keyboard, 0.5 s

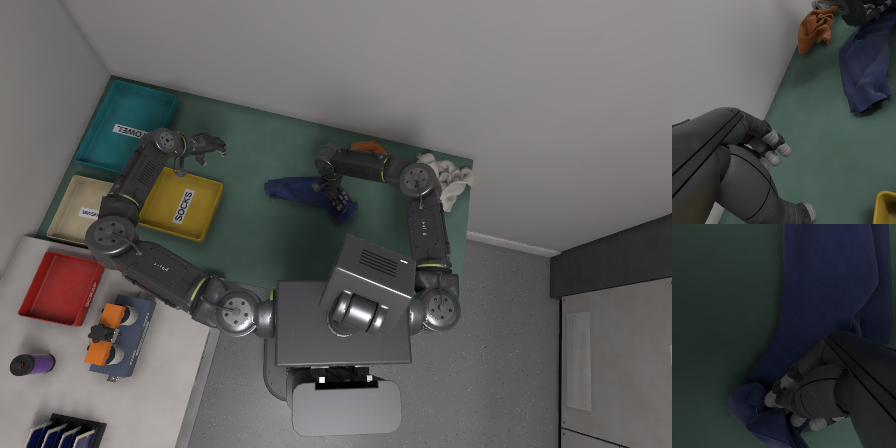R 142 1179 436, 54 54 -64, -36 84 41, 0, tips 13 43 103, 18 39 104, 3 42 106, -11 38 102, -23 40 92. L -256 1081 543, 7 100 5, -83 9 -55, 45, tips 13 -10 104, 18 -68 105, 3 -68 105, -10 -68 102, -23 -70 92. Base. Camera 1213, 10 95 30, 99 -11 0

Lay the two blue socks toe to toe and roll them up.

R> a1 r1 w1 thumb -1 -5 6 index 1 4 2 middle 0 3 2 ring 0 2 1 little -1 1 0 L> x1
